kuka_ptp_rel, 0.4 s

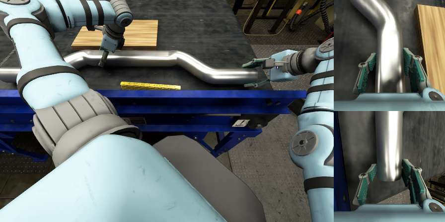R joints 75 -21 32 24 -85 63, 575 104 52, 16 58 -80, 61 58 54, 62. L joints -13 100 97 71 -100 -36, 239 618 38, -33 50 -80, 71 69 13, 63. Torso joints 269. Camera 71 53 434, 37 37 -86, 71 -71 0

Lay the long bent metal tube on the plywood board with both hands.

R: PTP_REL {A1 0.44, A2 0.04, A3 -0.33, A4 0.23, A5 -0.13, A6 0.18}
R: GRIP(52.2)
L: PTP_REL {A1 0.14, A2 0.19, A3 -0.19, A4 0.17, A5 -0.02, A6 -0.24}
L: GRIP(53.1)
